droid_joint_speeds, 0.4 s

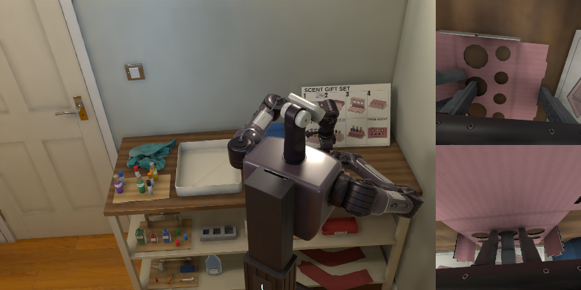R joints 52 24 -75 97 -34 -46 84, 542 77 18, 57 40 -72, -58 81 0, 31. L joints 93 12 -117 56 -68 18 83, 604 118 13, -1 -2 -100, 82 58 -2, 94. Torso joints 678. Base. Camera -945 -507 1440, 60 50 -63, 58 -81 -9

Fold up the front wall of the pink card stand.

[0.00, 0.00, 0.00, 0.00, 0.00, 0.00, 0.00, 0.72, 0.05, 0.02, 0.03, 0.04, -0.05, 0.01, 0.01, 0.16, 0.000, 0.001, 0.000, 0.002]
